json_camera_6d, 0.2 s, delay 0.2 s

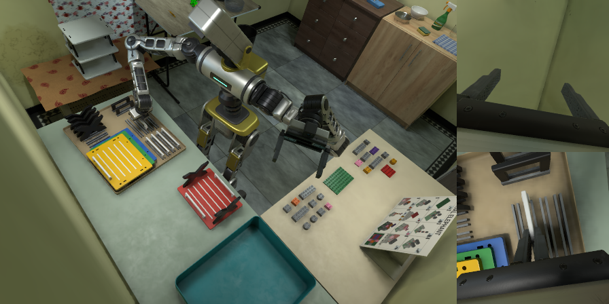R -479 -182 1533, -41 26 88, 70 -53 48, 7. L 182 34 763, -36 83 -43, 93 35 -10, 110. Base. Camera 1268, 12 -57 -81
{"right": {"position": [-0.479, -0.182, 1.533], "rotation": [-0.586, -0.810, -0.037, 0.700, -0.528, 0.482], "gripper": 0.007}, "left": {"position": [0.182, 0.034, 0.763], "rotation": [-0.064, 0.435, 0.898, 0.931, 0.351, -0.103], "gripper": 0.110}, "base": [0.000, 0.000, 0.000]}

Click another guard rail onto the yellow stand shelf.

{"right": {"position": [-0.482, -0.173, 1.464], "rotation": [-0.585, -0.810, -0.037, 0.701, -0.528, 0.480], "gripper": 0.000}, "left": {"position": [0.182, 0.034, 0.763], "rotation": [-0.064, 0.435, 0.898, 0.931, 0.351, -0.103], "gripper": 0.110}, "base": [0.000, 0.000, 0.000]}
